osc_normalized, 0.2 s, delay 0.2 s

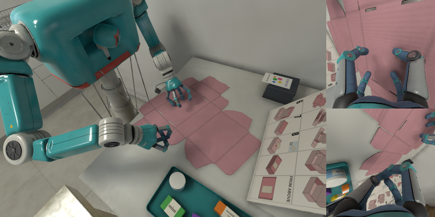R 517 -147 100, 37 60 -71, 37 60 71, 0, tips 0 10 119, 12 0 105, 0 20 111, -12 0 105. L 432 88 33, 55 -17 -82, -76 -51 -40, 72, tips 0 42 123, 43 0 123, 0 -43 123, -43 0 123. Base. Camera 720 -349 605, -45 47 -76, 80 59 -11

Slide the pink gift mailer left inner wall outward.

[0.000, 0.000, 0.000, 0.000, 0.000, 0.000, 0.91, 0.000, -0.006, 0.002, 0.000, 0.000, 0.000, 0.000, 0.002, -0.012, 0.000, 0.000, -0.006, 0.000, 0.000, 0.000, 0.000, 0.000, 0.000, -0.22, 0.000, 0.000, 0.000, 0.000, 0.000, 0.000, 0.000, 0.000, 0.000, 0.000, 0.000, 0.000, 0.000, 0.000, 0.000]
